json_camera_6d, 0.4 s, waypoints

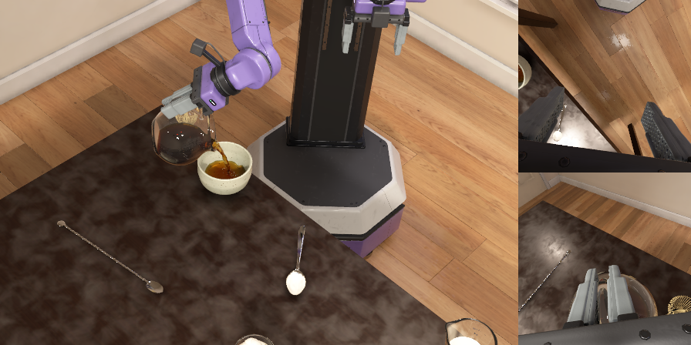R -180 -132 1734, -84 36 40, 0 -74 67, 13. L 227 -256 1730, -5 69 73, 100 3 3, 94. Camera 1398, 5 -69 -73
{"right": {"position": [-0.180, -0.132, 1.734], "rotation": [-0.541, -0.566, -0.622, 0.000, -0.740, 0.673], "gripper": 0.013}, "left": {"position": [0.227, -0.256, 1.730], "rotation": [0.002, -0.727, 0.686, 0.999, 0.033, 0.032], "gripper": 0.094}}

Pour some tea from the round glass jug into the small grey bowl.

{"right": {"position": [-0.185, -0.133, 1.734], "rotation": [-0.603, -0.537, -0.590, -0.001, -0.739, 0.673], "gripper": 0.000}, "left": {"position": [0.227, -0.257, 1.730], "rotation": [0.002, -0.727, 0.687, 0.999, 0.033, 0.032], "gripper": 0.094}}
